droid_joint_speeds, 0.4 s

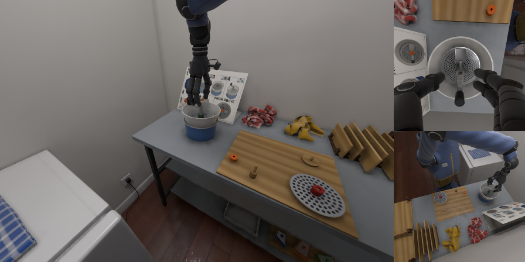R joints 141 -1 -121 88 -63 51 14, 717 156 197, 1 -4 -100, -96 29 -2, 63, tips 0 -43 176, 15 42 178, -15 43 178. Torso joints 455. Base. Head 15 35. Camera 140 21 427, 79 21 -58, 26 -97 0

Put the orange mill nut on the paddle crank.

[0.02, -0.01, 0.00, -0.03, -0.02, 0.04, -0.03, 0.59, 0.000, 0.000, 0.000, 0.000, 0.000, 0.000, 0.000, 0.000, 0.000, 0.000, 0.000, 0.000, 0.000, 0.00, 0.00]
